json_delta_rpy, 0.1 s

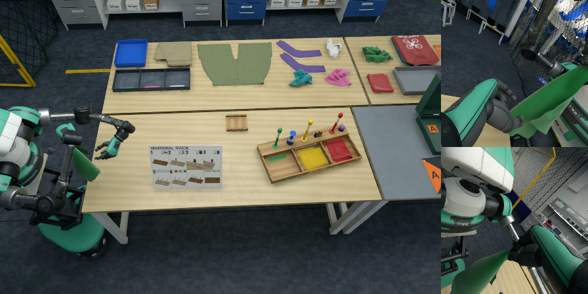R 357 14 472, -19 22 -96, -62 73 29, 0, tips 15 41 126, 16 53 126, 6 45 63, -10 43 56, -22 42 51. L 442 29 301, -92 -14 -37, -15 99 0, 22, tips 15 -21 124, 15 -73 126, 6 -43 74, -10 -40 66, -21 -39 59. Base. Camera 1079 -851 1725, 2 53 -84, 100 -4 0

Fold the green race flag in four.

{"right": {"position": {"x": 0.4, "y": 0.2, "z": -0.3}}}
